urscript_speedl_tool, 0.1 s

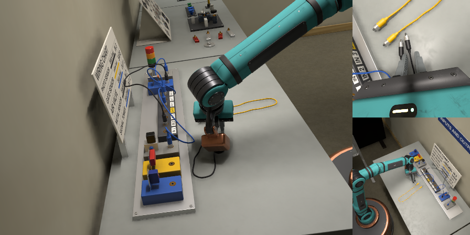R 46 608 960, 9 87 49, 98 0 -18, 19. Camera 627, -7 50 86, 99 14 0

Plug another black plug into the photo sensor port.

speedl(in_tool([0.021, -0.002, 0.017, 0.00, 0.00, 0.00]), a=5)
rq_move(211)
